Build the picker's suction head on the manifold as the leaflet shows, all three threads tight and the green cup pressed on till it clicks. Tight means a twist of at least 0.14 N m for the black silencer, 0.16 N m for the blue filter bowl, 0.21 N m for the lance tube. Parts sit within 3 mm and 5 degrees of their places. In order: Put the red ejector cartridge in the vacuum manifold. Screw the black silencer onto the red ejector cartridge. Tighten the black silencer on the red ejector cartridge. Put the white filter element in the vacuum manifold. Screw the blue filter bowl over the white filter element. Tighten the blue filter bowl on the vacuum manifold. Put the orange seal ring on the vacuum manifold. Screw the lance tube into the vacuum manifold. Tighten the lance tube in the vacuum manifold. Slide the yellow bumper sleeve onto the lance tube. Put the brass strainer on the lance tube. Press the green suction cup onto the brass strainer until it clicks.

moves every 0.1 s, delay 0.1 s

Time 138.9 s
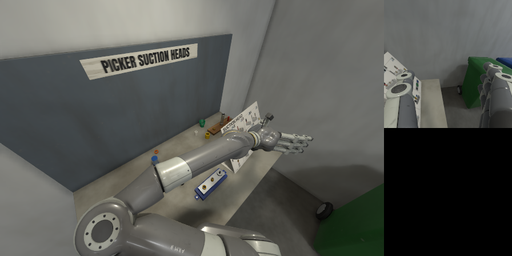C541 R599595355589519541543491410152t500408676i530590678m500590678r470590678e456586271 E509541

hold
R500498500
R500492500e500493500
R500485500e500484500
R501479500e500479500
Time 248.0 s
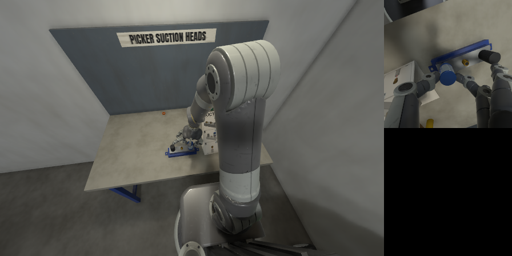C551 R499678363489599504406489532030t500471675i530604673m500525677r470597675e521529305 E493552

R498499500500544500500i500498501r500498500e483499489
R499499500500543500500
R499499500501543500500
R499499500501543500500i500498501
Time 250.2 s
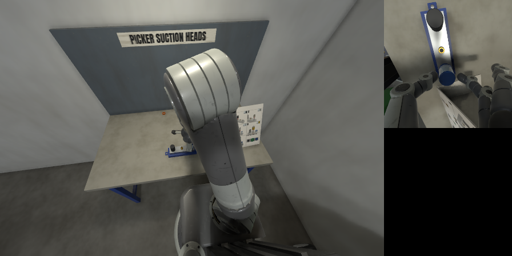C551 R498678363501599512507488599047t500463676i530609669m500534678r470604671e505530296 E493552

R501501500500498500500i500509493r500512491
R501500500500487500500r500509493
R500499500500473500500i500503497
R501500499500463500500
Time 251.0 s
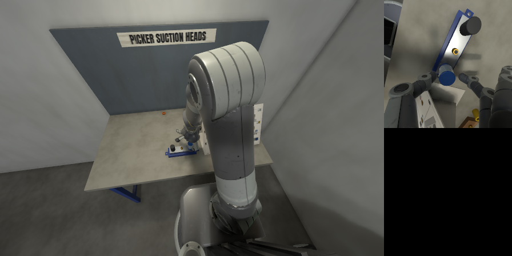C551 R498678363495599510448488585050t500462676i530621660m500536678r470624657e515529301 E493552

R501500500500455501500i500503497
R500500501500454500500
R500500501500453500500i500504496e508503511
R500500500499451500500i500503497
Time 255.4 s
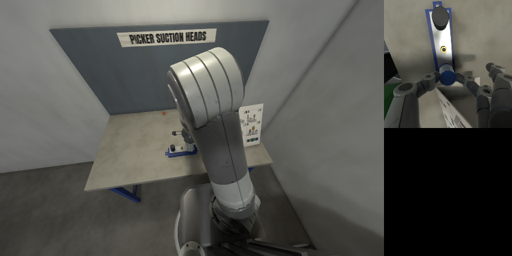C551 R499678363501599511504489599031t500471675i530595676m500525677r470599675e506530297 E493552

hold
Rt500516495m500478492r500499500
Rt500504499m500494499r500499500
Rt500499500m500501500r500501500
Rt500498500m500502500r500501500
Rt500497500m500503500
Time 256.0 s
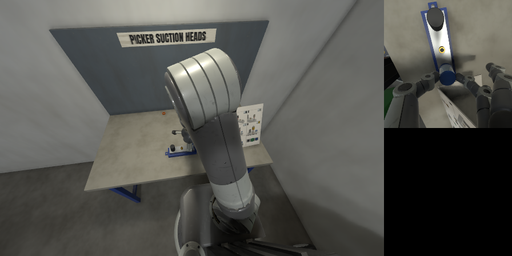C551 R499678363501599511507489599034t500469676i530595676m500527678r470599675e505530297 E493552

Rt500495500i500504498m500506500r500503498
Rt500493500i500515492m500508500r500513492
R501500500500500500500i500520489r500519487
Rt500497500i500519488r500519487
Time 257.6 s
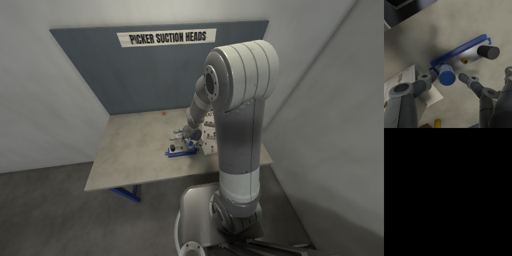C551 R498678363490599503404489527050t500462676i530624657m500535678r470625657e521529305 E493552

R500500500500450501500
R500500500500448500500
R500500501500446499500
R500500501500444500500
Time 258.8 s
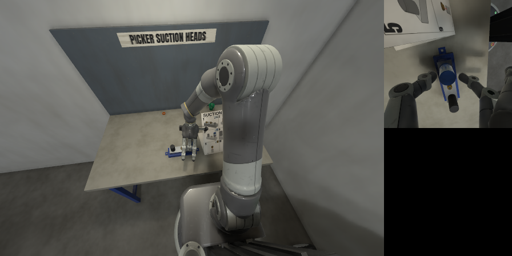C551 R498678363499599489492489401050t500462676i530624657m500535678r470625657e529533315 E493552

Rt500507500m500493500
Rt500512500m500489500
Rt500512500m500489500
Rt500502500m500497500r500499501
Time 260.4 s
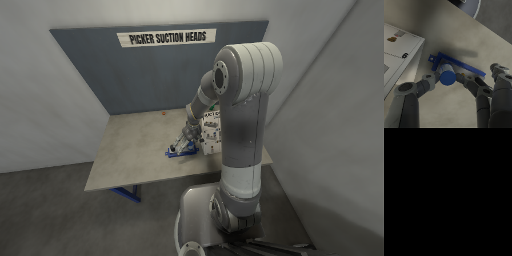C551 R499679363490599495410489457031t500471675i530602673m500525677r470600674e526531311 E493552

R499500499500551500500i500495502r500496502
R499500499500549500500
R499500499500548500500e485498487
R499500500500546500500
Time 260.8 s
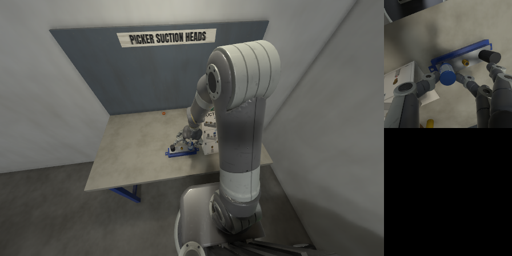C551 R499679363490599504406489533031t500471675i530596676m500525677r470596676e522529306 E493552

R499500500500544500500
R499500500500543500500
R499500500501543500500
R499500500501544500500
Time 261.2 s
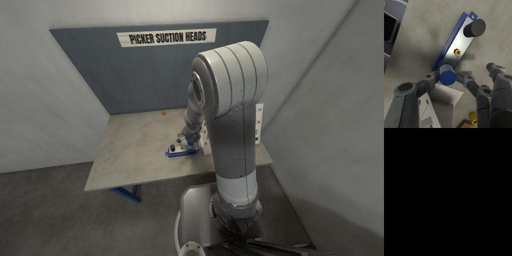C551 R499678363494599509449489585031t500471675i530596676m500525677r470595676e515529301 E493552

R499500500500540500500
R499500501500533500500
R499500501500523500500
hold
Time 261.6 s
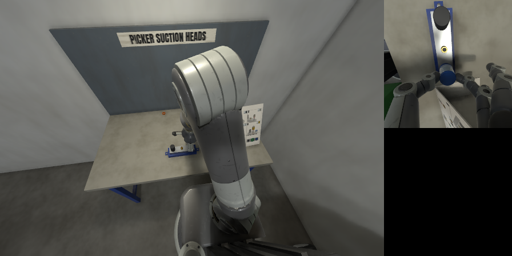C551 R499678363500599511499489599031t500471675i530596676m500525677r470595676e508530298 E493552

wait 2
Rt500512496m500482494
Rt500499500m500499500
Rt500498500m500501500
Rt500498500m500503500
Rt500497500m500503500
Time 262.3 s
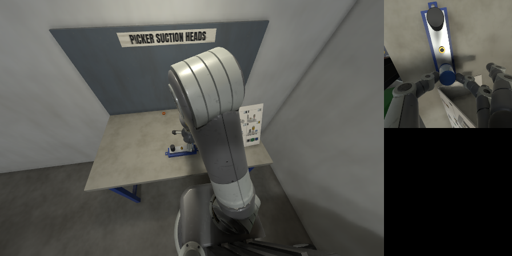C551 R499678363500599511507489599033t500469675i530596676m500526678r470595676e506530297 E493552

Rt500494500i500508496m500508500r500508496
Rt500492500i500518490r500517491
Rt500496500i500520488m500506500r500518489
Ri500518488r500514490
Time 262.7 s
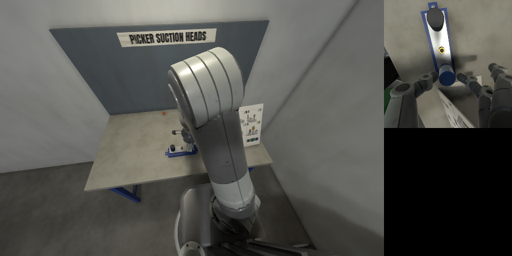C551 R499678363500599511507489599046t500464676i530603672m500533678r470603673e506530297 E493552

R501500500500501500500i500512491r500510492
R501500500500493500500i500508494r500511491e500499499
R500500500500478500500i500504496
R500500500500466500500i500503498r500505496
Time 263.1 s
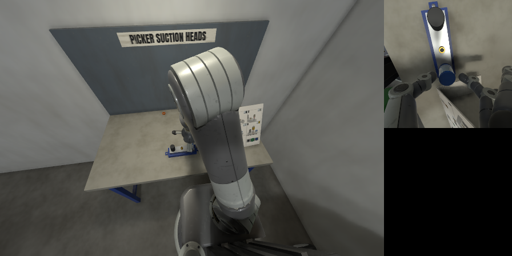C551 R499678363500599511503489599050t500462676i530622659m500536678r470619661e506530297 E493552

R501499500500459500500
R500499500500455500500r500501499
R500500500500454500500
R501500500500455500500
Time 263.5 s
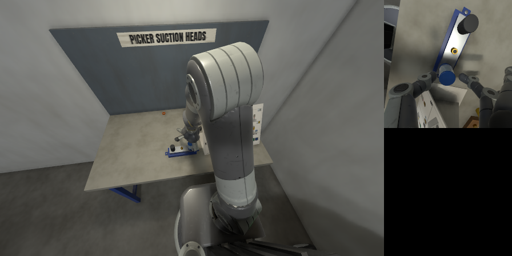C551 R498678363495599510453489588050t500462676i530624657m500536678r470624657e514529301 E493552

R501499500500455500500
R500499501500454501500
R500500501500453501500
R500501500499451500500
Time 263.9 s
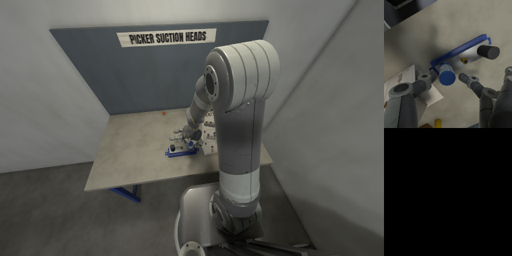C551 R498678363489599504404489527050t500462676i530625657m500536678r470624657e522529305 E493552

R500500500499449500500
R500500501500447500500e505504512
R500500501500445500500
R500501500500444500500
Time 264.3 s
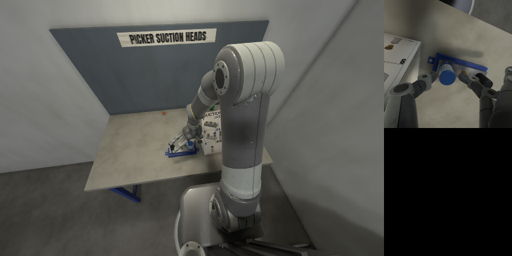C551 R498678363490599495413489451050t500462676i530625657m500536678r470624657e526531310 E493552

R500500500500445500500
R500500500500454500500
R499500500500467500500
R499500500500483500500
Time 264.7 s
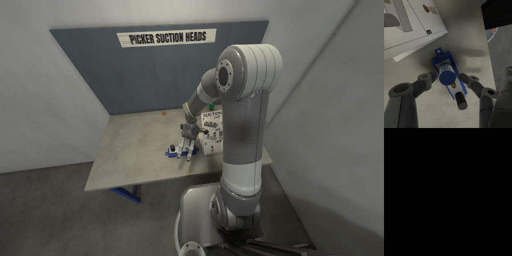C551 R499679363497599489476489404050t500462676i530625657m500536678r470624657e529533315 E493552

R500500500500495500500
hold
hold
Rt500503500m500497500
Rt500511500m500489500
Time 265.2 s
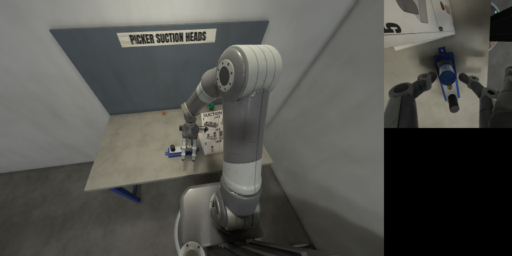C551 R499679363499599489491489401050t500462676i530625657m500536678r470624657e529533316 E493552

Rt500511500m500489500
Rt500507500m500494500
Rt500504499i500498502m500494498r500498502
Rt500512496i500493506m500482493r500494505
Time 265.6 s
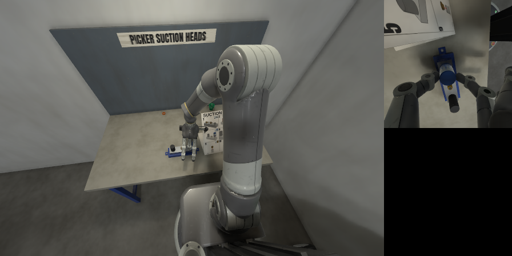C551 R499679363499599489491489401034t500469676i530625657m500527678r470624657e529533315 E493552

Rt500520492i500493506m500470487r500493506
Rt500522491i500492506m500468486r500492506
R500499500500501500500t500523492i500492506m500467486r500492506
R500499500500511500500i500492506r500492506
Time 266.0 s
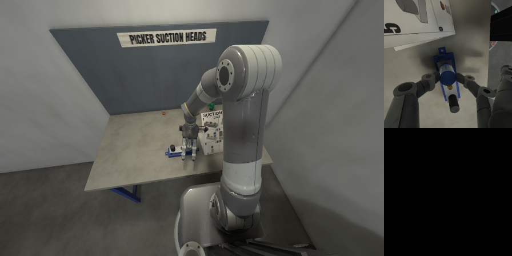C551 R499679363499599489491489401031t500471675i530619662m500525677r470619662e529533316 E493552

R500499500500524500500i500492505r500492505
R500499500500536500500i500492505r500492505
R500499500500544500500i500492505r500492505e493497491
R500499499500548500500i500492505m500466486r500492505
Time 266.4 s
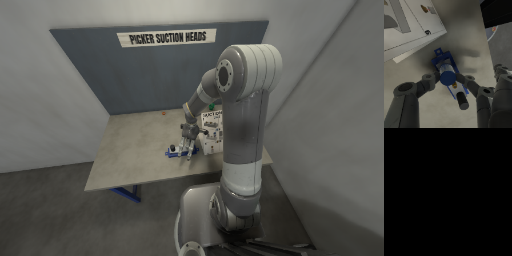C551 R499679363495599490459489410031t500471675i530607670m500525677r470608669e528533314 E493552

R500499499500549500500i500493504r500492504
R500499499500548500500m500467486r500493503
R500499500500548500500
R499499500500548501500i500498501r500496502
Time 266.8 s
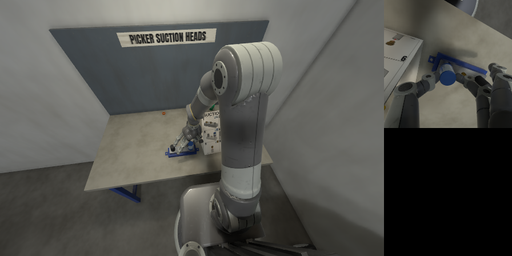C551 R499679363490599496408489462031t500471675i530599675m500525677r470598675e525531310 E493552

R499499500500548501500
R499499499500547500500
R499499499500546500500
R499499500500539500500
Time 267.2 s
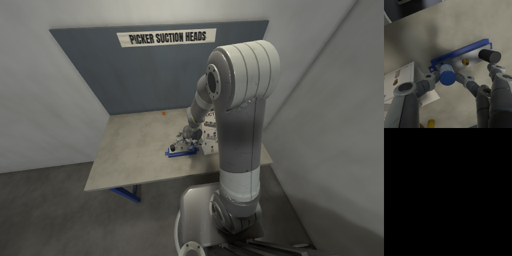C551 R499679363490599504407489534031t500471675i530598675m500525677r470594676e521529305 E493552

R499499500500530500500
R499499500500522500500
R499499500500516500500e491500495
R499500500501509500500
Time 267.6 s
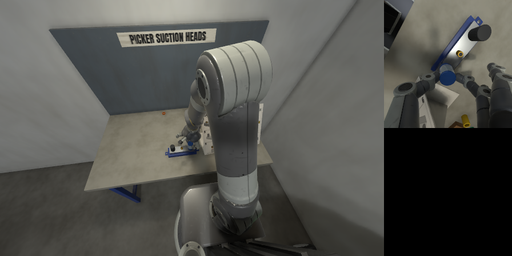C551 R499679363493599508434489574031t500471675i530598675m500525677r470594677e517529302 E493552

hold
R499499500500500501500
hold
hold
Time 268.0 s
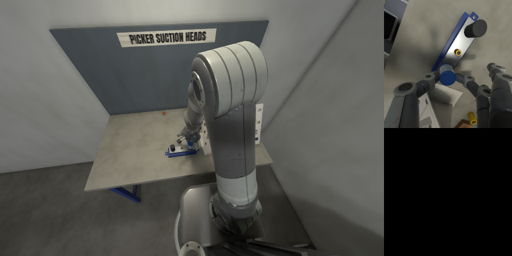C551 R499679363493599509440489579031t500471675i530598675m500525677r470594677e515529301 E493552

R499499500500506500500
R499499500500510500500
R499499500500507500500
hold
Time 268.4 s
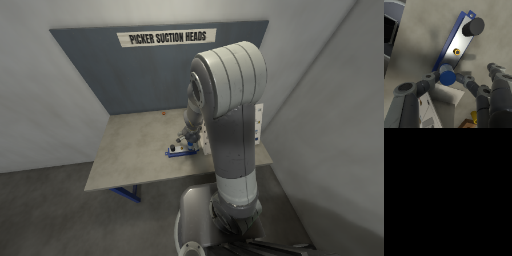C551 R499679363494599509446489584031t500471675i530598675m500525677r470594677e515529301 E493552

R499500501
hold
R499499501501502500500
R499499501501509500500
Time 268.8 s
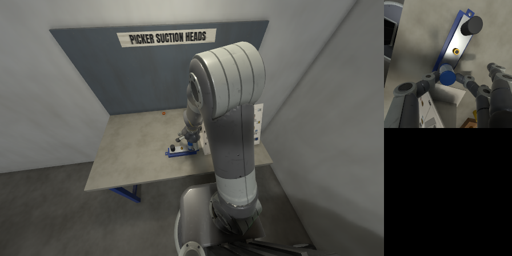C551 R499679363494599509448489585031t500471675i530598675m500525677r470594677e514529301 E493552

R499499500500514500500
R499499500500511500500
hold
hold
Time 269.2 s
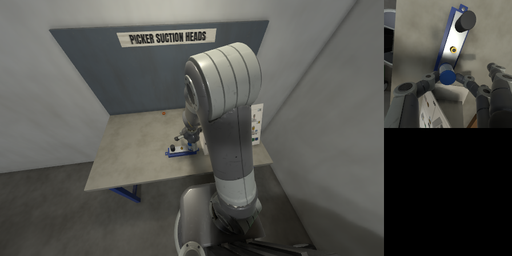C551 R499679363496599510460489591031t500471675i530598675m500525677r470594677e513529300 E493552

hold
Rt500515496i500501499m500472490r500502499
Rt500500504i500508495m500493501r500510495
Rt500470508i500516491m500524507r500517491
Rt500450503i500519488m500552504r500517490
Rt500445497i500516489m500554500r500519487
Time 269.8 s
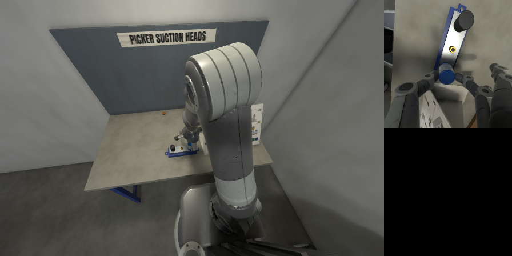C551 R499678363496599511461489591040t500464680i530605671m500527680r470603672e513529299 E493552

R500501500t500460493i500507494m500538495r500515488
R501500500t500481494i500506495m500523494r500511491
R501500500t500491497i500505496
Rt500494498
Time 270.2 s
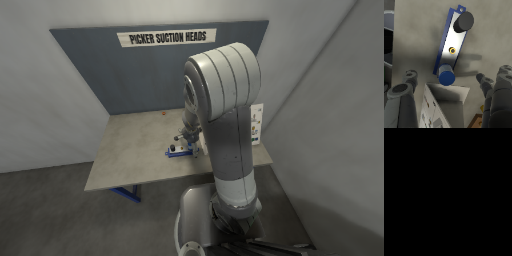C551 R499679363496599511461488592148t500412678i530618663m500583680r470622659e512529300 E493552

R500495500t500505499i500505495m500492500
R499484501500501500500t500511499m500488500
R494476508501505501500m500489499
R487474520502511501500t500509499m500490499
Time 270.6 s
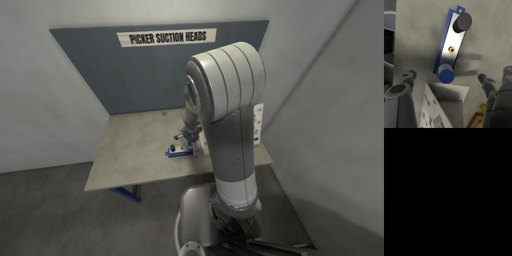C551 R499675363496599511462488592143t500415677i530623658m500581679r470625657e514528297 E493552

R479478532503518501500t500508500m500489500
R471485542504524502500t500508500m500488500
R468492547505527503500t500507500m500488500
R468497549506528503500t500507499m500488500e460520514
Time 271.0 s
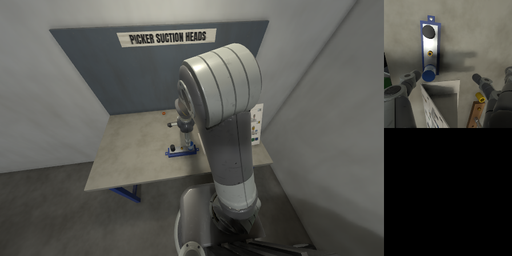C551 R490666377497599516488484598119t500425676i530624657m500568678r470625657e509529296 E493552

R467500549507528504500t500507499m500488500e458524514
R467502549508527505500t500508499m500488500e460527515
R468505550508527506500t500509500m500488497e461530516
R468506550508527507500t500510500m500488491e462533516
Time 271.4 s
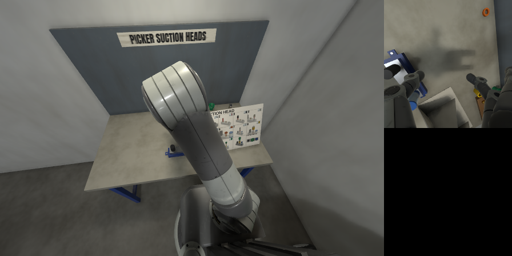C551 R475665399501597525531476592096t500433676i530624657m500553678r470625657e491539303 E493552

R469508549508526508500t500510500m500491491e464537516
R469509549509526508500t500510500m500495492e466541516
R469510550509526509500t500510500m500498495e469544517
R469512550509525510500t500511495m500499498
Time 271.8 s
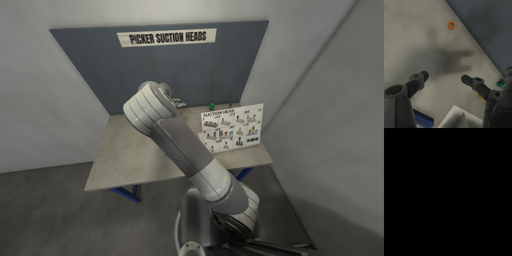C551 R463668418502594533564473572074t500442676i530624657m500540669r470625657e475557311 E493552

R470515549509524510500t500512490
R472517547509523510500t500507495m500496499r500500501
R475519542509521510500t500507503i500496504m500488497r500495504
R478521537508518509500t500501498i500501500m500501500r500499500
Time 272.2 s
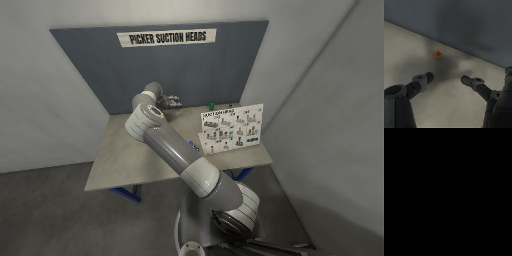C551 R447674442505590544591478534058t500457669i530624657m500538666r470625656e464580321 E493552

R483522529506514507500t500503497i500500501m500499500
R488524521505509506500t500506495i500495504m500495498r500501499
R494522514504505504500t500499495i500500499m500504501r500506495
R498517507502502502500i500503497r500505496
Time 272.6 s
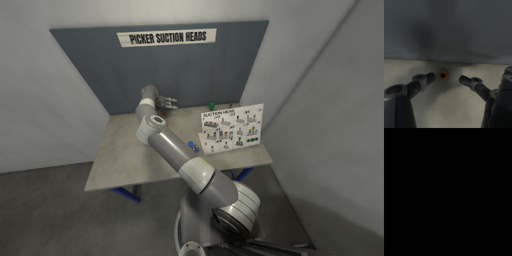C551 R439684454507587549598486511048t500461667i530623659m500533665r470619662e463600329 E493552

R501511503i500503497m500507502
R501506501i500503497r500503497
R502502501i500503497
Ri500507494
